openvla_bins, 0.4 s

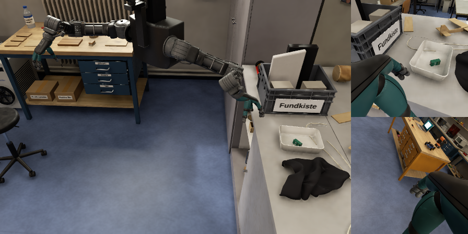R -723 -301 1631, 2 78 63, -65 49 -58, 96, tips 15 -12 123, 21 106 124, 4 106 125, -13 107 122. L 383 3 1425, 18 97 15, -85 23 -47, 96, tips 15 12 123, 24 -106 124, 7 -106 125, -10 -40 66. Base. Camera 1887, -2 -78 -63

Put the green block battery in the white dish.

128 128 128 128 128 128 255 128 128 128 128 128 128 128 128 128 128 128 128 127 128 128 128 128 128 255 128 128 128 128 128 128 128 128 128 128 128 128 128 128 128
